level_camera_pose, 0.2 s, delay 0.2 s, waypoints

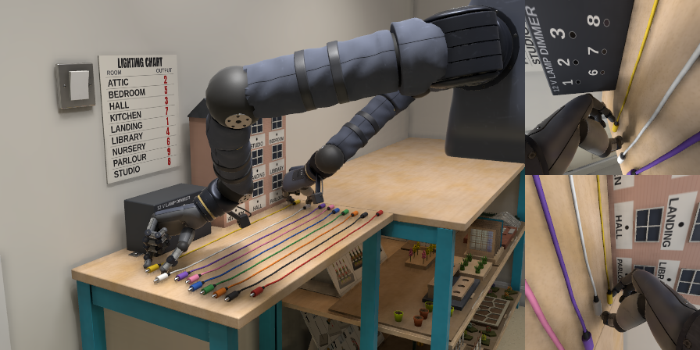R 101 407 1548, 20 70 69, -96 0 28, 17, tips 14 24 125, 15 69 125, 6 44 74, -9 40 66, -21 39 60. L -215 407 1060, -39 70 -60, 84 0 -54, 17, tips 15 -25 124, 15 -69 125, 6 -44 74, -10 -40 66, -21 -39 60. Base. Camera 1199, 0 21 98, 100 1 0
R525602637520570569404500528017t500500500i500500500m500500500r500500500l500500500 L446602515461570440584500446017t500500500i500500500m500500500r500500500l500500500 B500500500

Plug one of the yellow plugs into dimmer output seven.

R525602636534570563412500547000t502516496i502485497m500500495r499500495l501501496 L446602515461569439584500446016t501500500r500501500l500500499
